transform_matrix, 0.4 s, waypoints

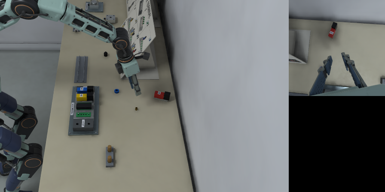R 652 -231 108, 25 -2 -97, 8 -100 5, 40. Camera 274 -1237 1157, 27 65 -71, 94 -32 7
matrix: 0.964 0.081 0.253 0.652 0.090 -0.996 -0.024 -0.231 0.250 0.045 -0.967 0.108; gripper: 0.040

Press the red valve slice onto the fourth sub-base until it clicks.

matrix: 0.860 -0.396 0.322 0.745 -0.362 -0.918 -0.163 -0.232 0.360 0.024 -0.933 0.105
